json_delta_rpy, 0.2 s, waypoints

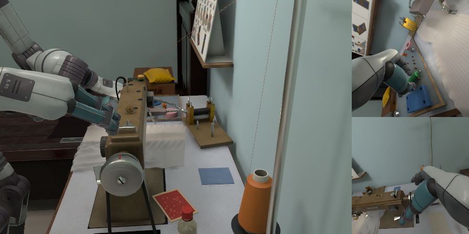R 552 -452 306, 12 70 -71, 98 -18 0, 119, tips 21 -14 152, 30 130 154, 6 130 155. L 483 227 35, 2 51 -86, -99 -13 -10, 13, tips 21 -34 153, 23 -81 155, 8 -54 93. Base. Camera 750 -984 547, -3 91 -41, 100 3 -2

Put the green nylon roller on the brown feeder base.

{"right": {"position": {"x": 0.0, "y": -0.1, "z": -0.1}, "thumb": {"thumb_x": -0.1, "thumb_y": 0.2, "thumb_z": 0.0}, "index": {"index_x": 0.1, "index_y": -0.1, "index_z": 0.0}, "middle": {"middle_x": -0.1, "middle_y": -0.1, "middle_z": 0.0}}, "left": {"position": {"x": 0.0, "y": 0.0, "z": -6.7}, "grip": 0.06, "thumb": {"thumb_x": 0.8, "thumb_y": -3.3, "thumb_z": -0.4}, "index": {"index_x": 0.5, "index_y": 2.6, "index_z": -0.5}, "middle": {"middle_x": 0.0, "middle_y": -0.1, "middle_z": -0.9}}, "base": {"forward": -0.1, "left": 0.1, "turn_left": 0.0}}
